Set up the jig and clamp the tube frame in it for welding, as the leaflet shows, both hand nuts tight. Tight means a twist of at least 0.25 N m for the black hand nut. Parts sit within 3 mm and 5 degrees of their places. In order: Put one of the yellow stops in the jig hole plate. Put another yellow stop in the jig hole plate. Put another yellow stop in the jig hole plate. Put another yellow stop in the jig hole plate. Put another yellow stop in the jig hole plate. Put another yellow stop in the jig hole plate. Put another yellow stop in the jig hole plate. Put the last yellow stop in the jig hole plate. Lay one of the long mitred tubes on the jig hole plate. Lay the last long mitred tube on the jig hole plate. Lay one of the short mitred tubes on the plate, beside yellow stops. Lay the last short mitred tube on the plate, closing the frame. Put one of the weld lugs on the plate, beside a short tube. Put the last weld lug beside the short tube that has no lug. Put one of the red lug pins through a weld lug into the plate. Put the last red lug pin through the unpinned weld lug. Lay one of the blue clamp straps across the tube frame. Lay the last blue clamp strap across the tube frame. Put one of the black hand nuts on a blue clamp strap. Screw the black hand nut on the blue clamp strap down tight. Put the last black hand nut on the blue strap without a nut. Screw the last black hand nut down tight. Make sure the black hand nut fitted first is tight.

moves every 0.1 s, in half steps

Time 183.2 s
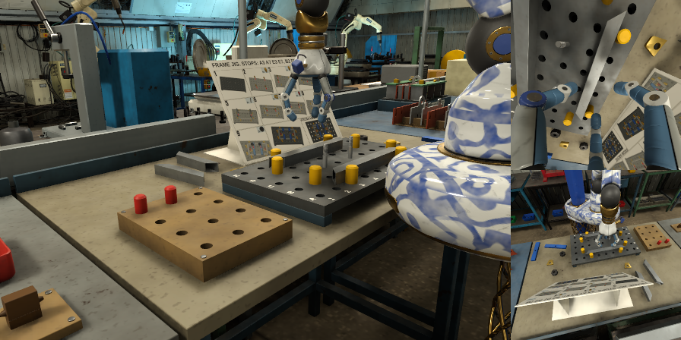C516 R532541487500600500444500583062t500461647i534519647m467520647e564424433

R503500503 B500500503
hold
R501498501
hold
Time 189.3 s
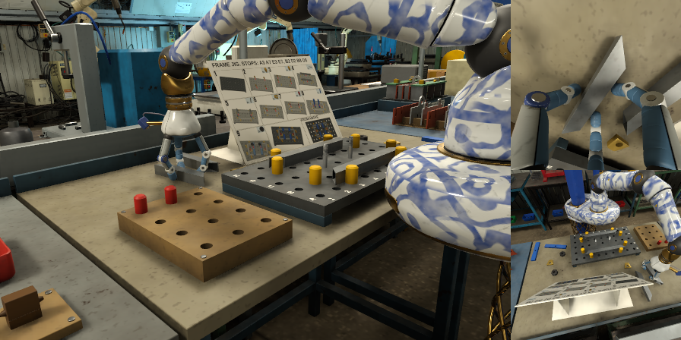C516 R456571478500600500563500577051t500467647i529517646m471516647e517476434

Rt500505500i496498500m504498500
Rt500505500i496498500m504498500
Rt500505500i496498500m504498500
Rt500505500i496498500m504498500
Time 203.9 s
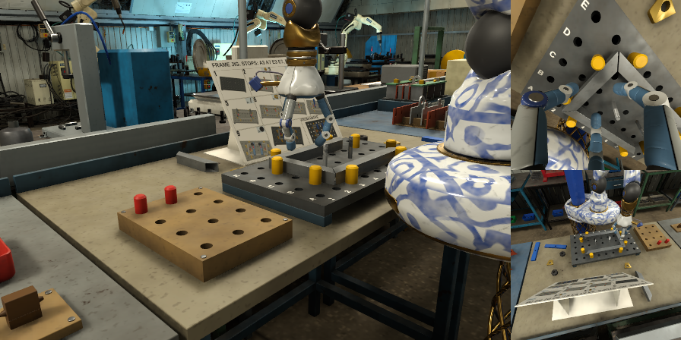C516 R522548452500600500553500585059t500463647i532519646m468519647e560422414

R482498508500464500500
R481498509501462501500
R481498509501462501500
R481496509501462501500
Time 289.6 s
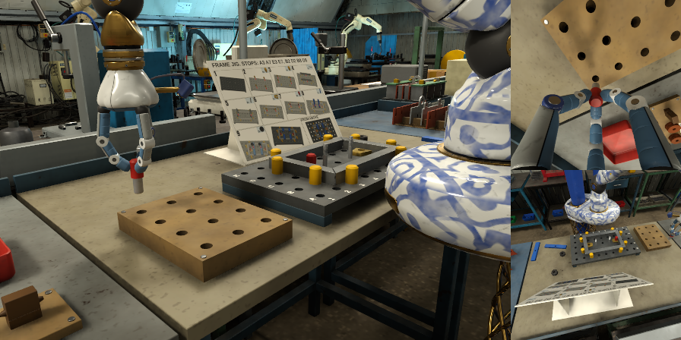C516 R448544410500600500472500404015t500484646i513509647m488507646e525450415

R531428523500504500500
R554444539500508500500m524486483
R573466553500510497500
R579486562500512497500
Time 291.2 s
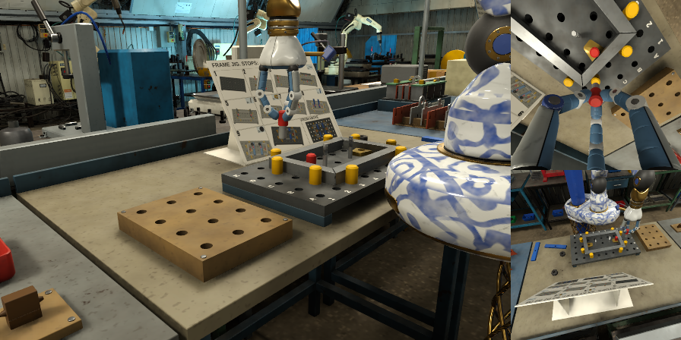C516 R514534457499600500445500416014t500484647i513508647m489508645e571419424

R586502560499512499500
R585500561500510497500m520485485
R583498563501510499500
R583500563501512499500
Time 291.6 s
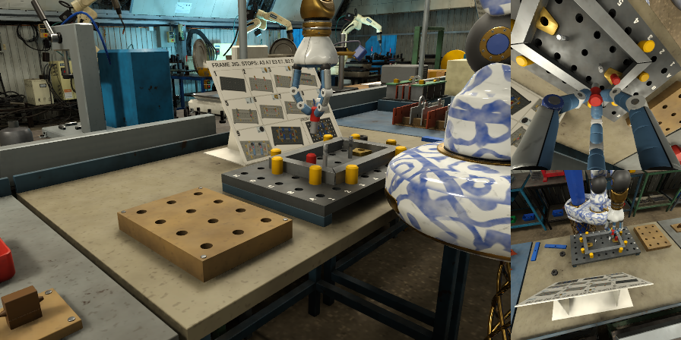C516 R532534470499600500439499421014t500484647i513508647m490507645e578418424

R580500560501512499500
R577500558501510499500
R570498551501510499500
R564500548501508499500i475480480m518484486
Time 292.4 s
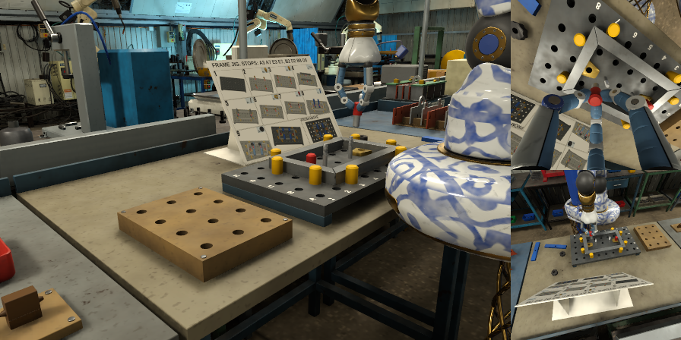C516 R559535489500600500429500430014t500483647i513508647m490507645e583418429

R531528520
R517536511
R506538505t501524487i476479480m518485487
R501534501
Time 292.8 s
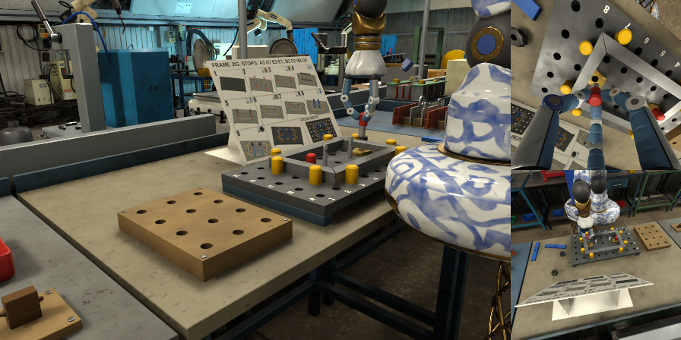C516 R562543492500600500428500430014t500483647i513508647m490507645e581420434

R500528500
R500522500
R500518500t501524486m517486488
R501512499
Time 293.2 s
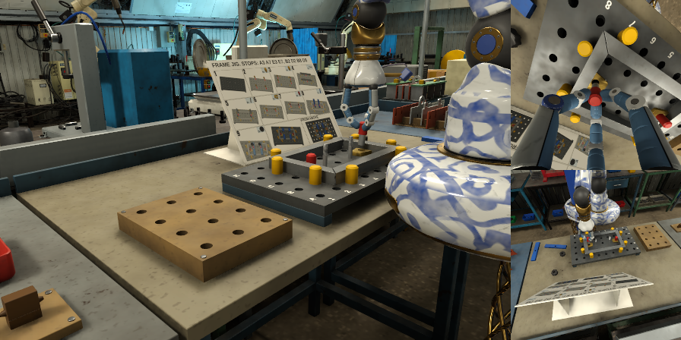C516 R562548492500600500428500430014t500483647i513508647m490507645e579421438

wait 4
Rt501524486i476479480m516486488
hold
hold
R499500499501502499500t501524486m515486489
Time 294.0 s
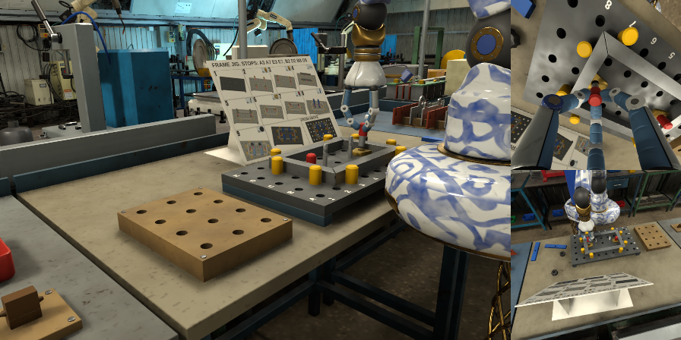C516 R563548492500600500428500430014t500483647i513508647m490506645e579421438

R497500500500500497500
R497500500500500497500
R499500499500500497500
R499502499500500494500
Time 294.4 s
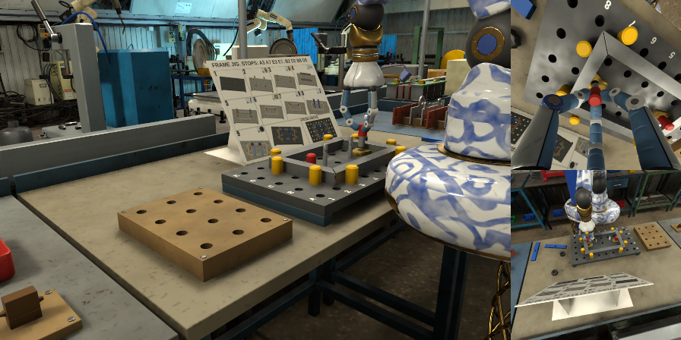C516 R562548491502600500428502430014t500483647i513508646m489506645e578421438

hold
R497502500500500497500t501525486i477478480m514486490
R499500501500500497500
R499500501501500496500
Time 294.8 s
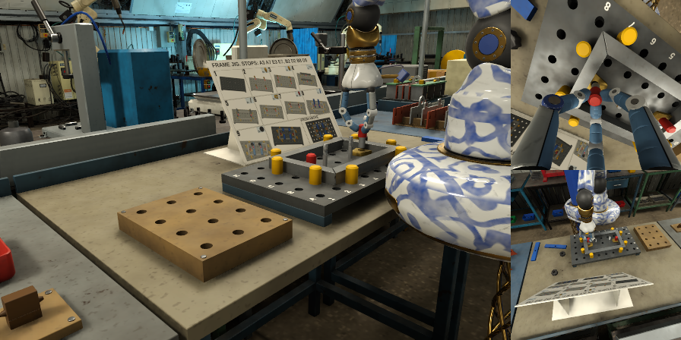C516 R562549491505600500428503430014t500483647i513508646m489506645e577422439

R497500500
hold
R500500500t501525485m514487490
R501500501499500499500
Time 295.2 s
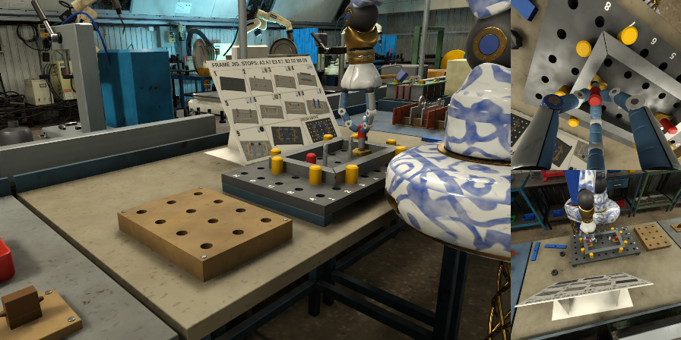C516 R562549491506600500428504430014t500483647i513508646m489506645e576422439

hold
R500498500
Rt501525485m513487491
hold
hold
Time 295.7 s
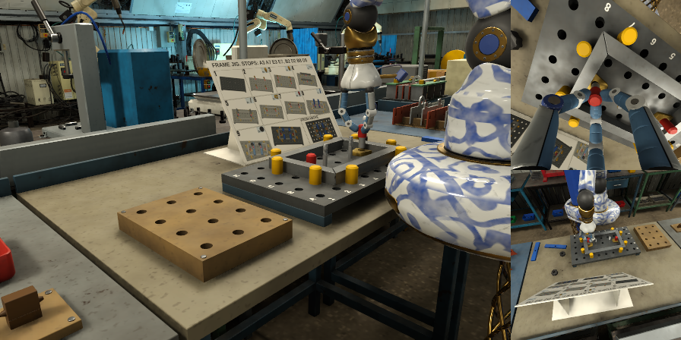C516 R562549491507600500428504430014t500483647i513508646m489506645e576422439

R500500500
R500504500
R500506500
R500508500
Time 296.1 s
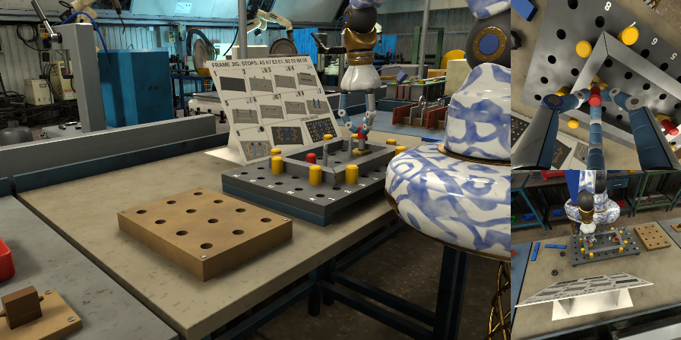C516 R562550491507600500428504430014t500483647i513508646m489506645e576422440

R500508500t501525485i477477479m512487491
R500508500
R499508499
R499508499
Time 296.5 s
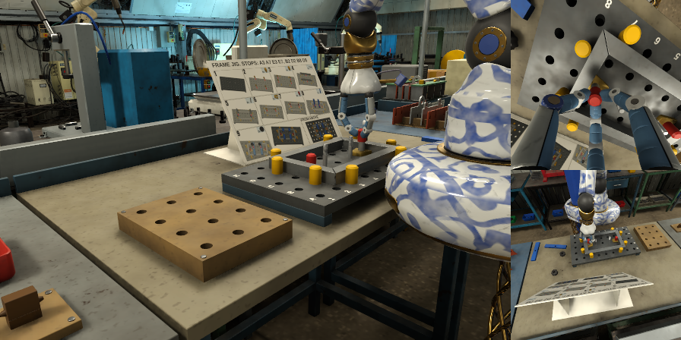C516 R562552491507600500428504430014t500483647i513508646m489506645e575423441

R500508497
R501508499t501525485i478477480m511488492
R500508500t501525485
R500508500t501526485
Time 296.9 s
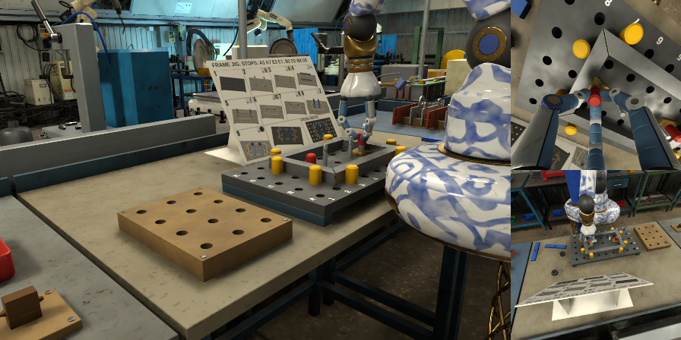C516 R562554491507600500428504430014t500483647i513508646m489506645e574424442

R500508500t501526485i478476480
R500508500t501526485
R500508500t501526485
R500508500t501526485
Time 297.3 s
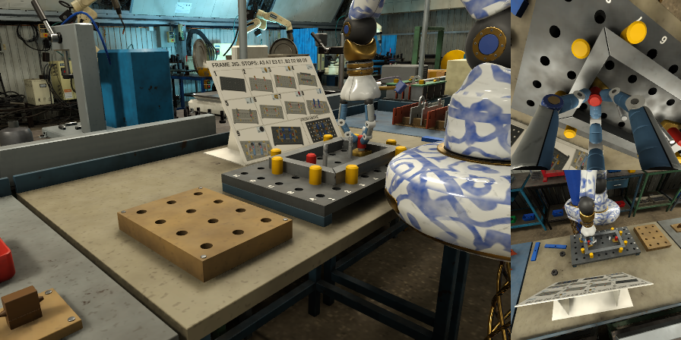C516 R562556491507600500428504430014t500483647i513507646m489506645e573425443

R500508500t501526485
R500506500t501526485
R500498500t501526485m510487493
Rt501526485
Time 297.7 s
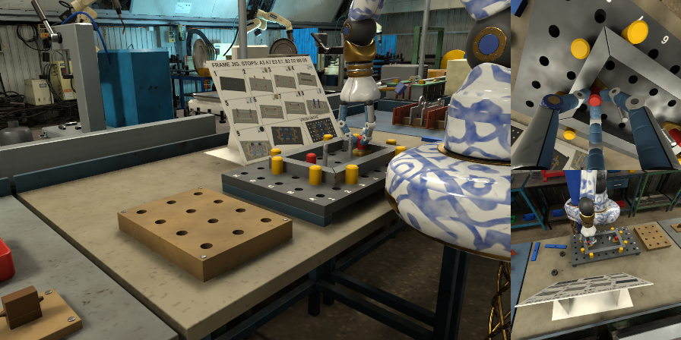C516 R562556491507600500428505430014t500483647i513507646m489506646e573425444

R500500500t501526485i478477480
Rt501526484
Rt501526484
Rt501526484
Rt501522487i480480483m510491493
Rt500510496i491491495m504495498
Rt500499500i501500500m499500500
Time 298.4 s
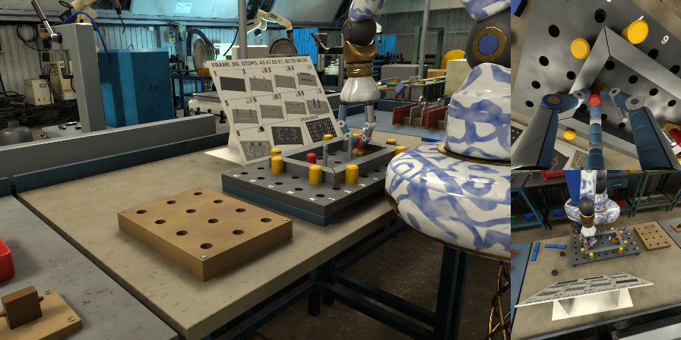C516 R562556491507600500428504430015t500482647i513508647m488506646e573425444

Rt500499500i501500500m499500500
Rt500499500i502500500m499501500
Rt500498500i502500500m498501500
Rt500496500i504502499m495502500
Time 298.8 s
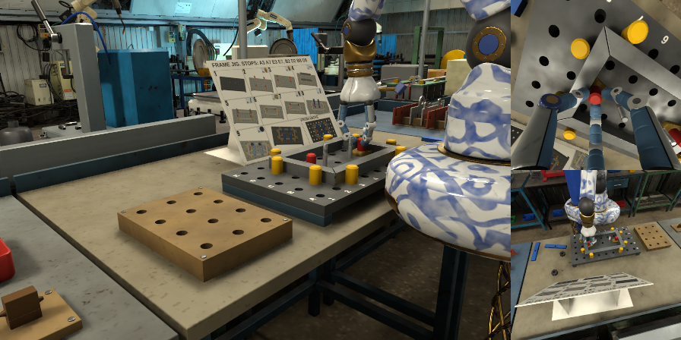C516 R562556491507600500428505430020t500480647i516509647m486508646e573425444

Rt500494499i505502499m494503500
Rm495503500
Rt500499499i502501500
Rt500502500
hold
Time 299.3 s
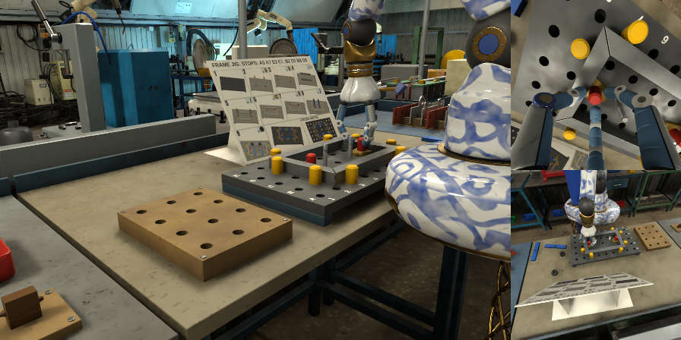C516 R562556491507600500428504430030t500476646i520511646m481511646e573425444

R500498500
Rm500501500
R500496500
hold
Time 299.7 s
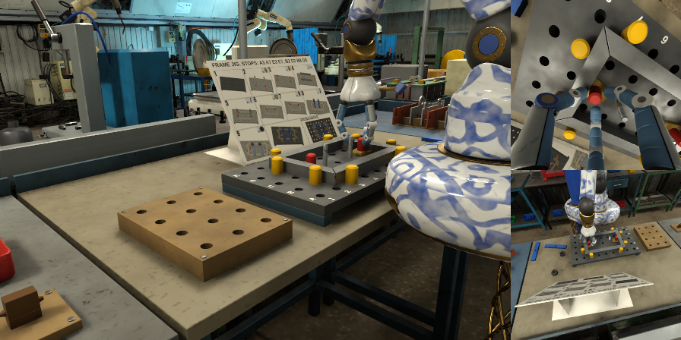C516 R562556491507600500428504430029t500477646i520511646m481511646e573425444

R499496501
hold
hold
hold
R501490499t500495500i504503500m495502500
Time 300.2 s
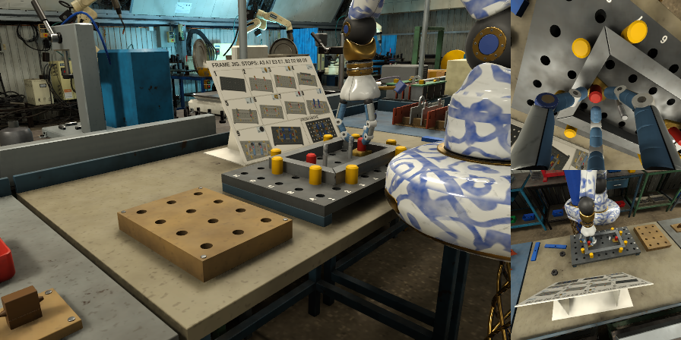C516 R562555492507600500428504430029t500477646i520511646m481511646e573425443

R501478499t500489500i509505500m491505500
R506466503t500485500i513508500m487508500
R515462511t500483500i515509500m485509500
R536474525501502501500i512507500m488507500
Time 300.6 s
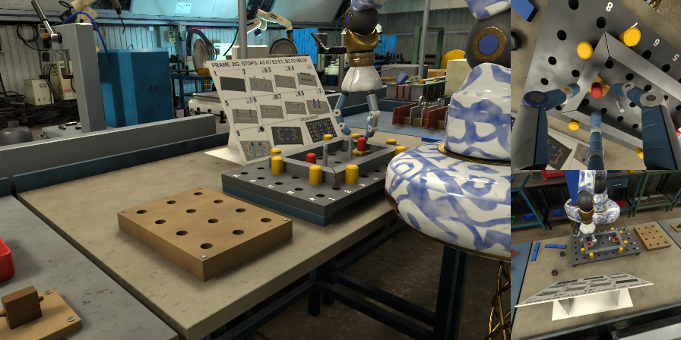C516 R563549492506600500428505430059t500462647i532519647m468519646e576422440

R558490540i507504500
R572500552499502501500
R577504558
R580502557501502501500
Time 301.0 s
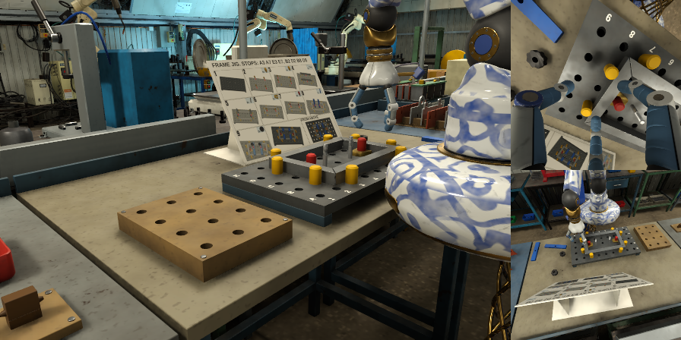C516 R577548502505600499427503431073t500455647i539522647m461523646e581424445

R580500557501502501500
R582500556
R583502557501502501500
R583504557
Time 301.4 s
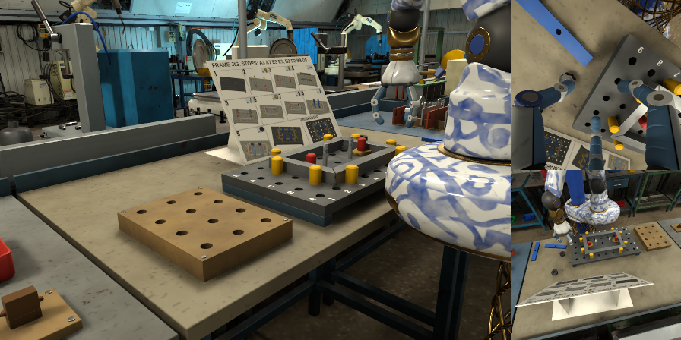C516 R594549514504600499427502432074t500455647i539523647m461523646e587427453

R580506557501502501500
R579506559
R580504560501502501500
R582504562
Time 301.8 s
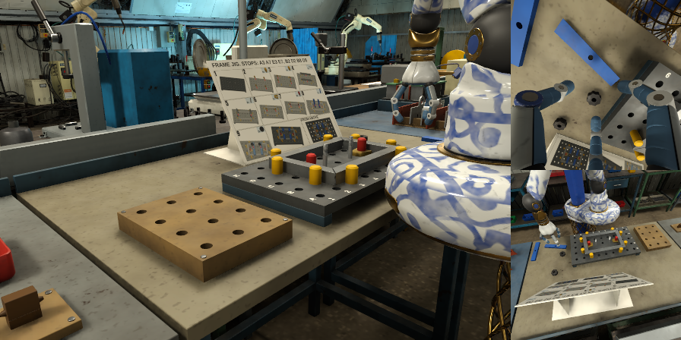C516 R611550526502600499426501433074t500455647i539523647m461523646e594434462

R583506560501502501500
R580506557
R579506553501502501500
R571504549
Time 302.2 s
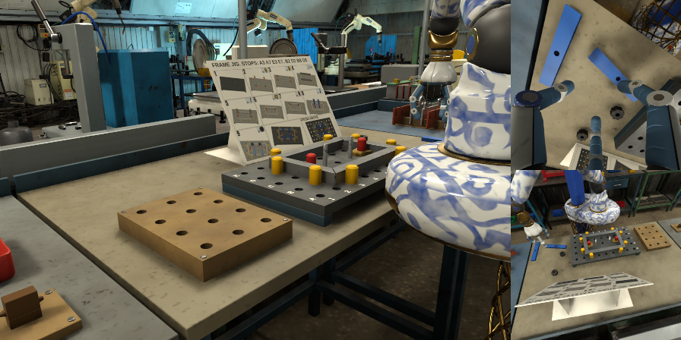C516 R627551538501600499425500434074t500455647i539523647m461523646e603443471

R566504547
R558508543503502500500
R553516537
R541528529
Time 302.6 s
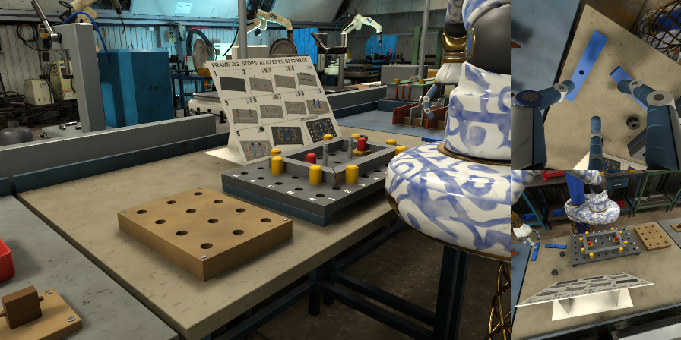C516 R640553547500600500424500435074t500455647i539523647m461523646e611453478

R529536521
R516540515501500501500
R509538508
R503534503
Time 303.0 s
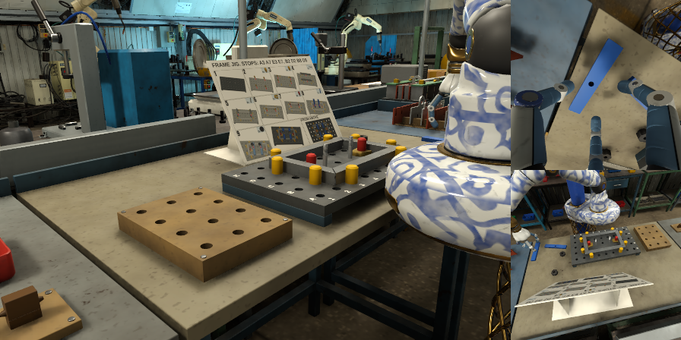C516 R645561550500600500424499435074t500455647i539523647m461523646e615461481

R500528500
R500522500
R500516500
hold
